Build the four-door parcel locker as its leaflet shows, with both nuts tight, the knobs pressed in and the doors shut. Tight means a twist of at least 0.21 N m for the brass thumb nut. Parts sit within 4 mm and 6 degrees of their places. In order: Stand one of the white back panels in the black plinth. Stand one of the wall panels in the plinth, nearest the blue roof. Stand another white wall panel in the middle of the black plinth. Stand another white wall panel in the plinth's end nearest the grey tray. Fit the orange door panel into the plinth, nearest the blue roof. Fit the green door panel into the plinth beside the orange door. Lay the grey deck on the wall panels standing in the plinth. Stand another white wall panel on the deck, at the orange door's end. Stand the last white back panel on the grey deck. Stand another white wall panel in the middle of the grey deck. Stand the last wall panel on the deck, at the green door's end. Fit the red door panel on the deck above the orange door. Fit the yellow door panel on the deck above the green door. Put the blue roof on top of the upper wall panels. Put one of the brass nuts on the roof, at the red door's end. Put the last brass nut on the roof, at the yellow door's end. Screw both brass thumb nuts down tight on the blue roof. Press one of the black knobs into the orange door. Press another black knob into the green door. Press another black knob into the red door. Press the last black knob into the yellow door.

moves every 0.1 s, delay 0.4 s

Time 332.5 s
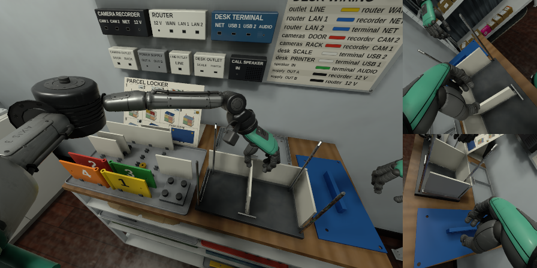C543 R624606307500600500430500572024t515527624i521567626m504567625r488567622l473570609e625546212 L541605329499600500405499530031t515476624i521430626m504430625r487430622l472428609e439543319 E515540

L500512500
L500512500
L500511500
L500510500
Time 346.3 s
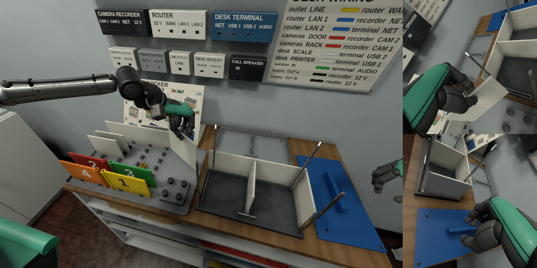C543 R624606307500600500430500572024t515527624i521567626m504567625r488567622l473570609e625545212 L486586347501600500414501449001t516462624i521445626m504447625r487449622l473449610e391530294 E515540

L510474495500520500500
L510473495500520500500
L510473494500519500500
L511473494500519500500
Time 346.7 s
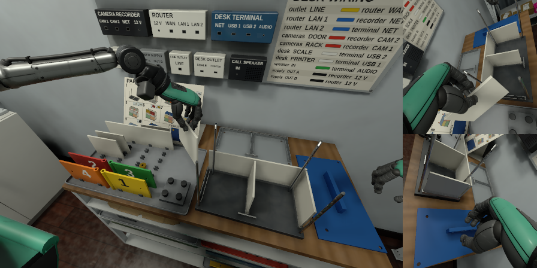C543 R624606307500600500430500572024t515527624i521567626m504567625r488567622l473570609e625545212 L490576344502600500403501474001t516462624i521445626m504447625r487449622l473449610e393528297 E515540

L511473493500519500500
L510474493499519499500
L509476494499518499500
L509479495500516500500
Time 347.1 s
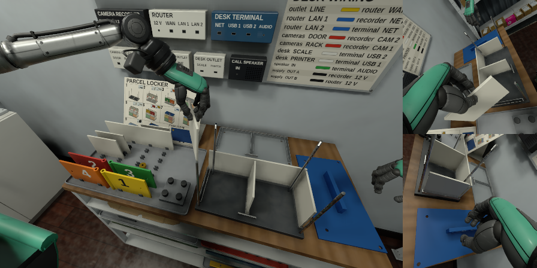C543 R624606307500600500430500572024t515527624i521567626m504567625r488567622l473570609e625545212 L494565342501600500400501501001t516462624i521445626m504447625r487449622l473449610e398525301 E515540

L507482495500513500500e515492508
L506485496500511500500e513491506
L504488497500508500500
L503492499500506500500
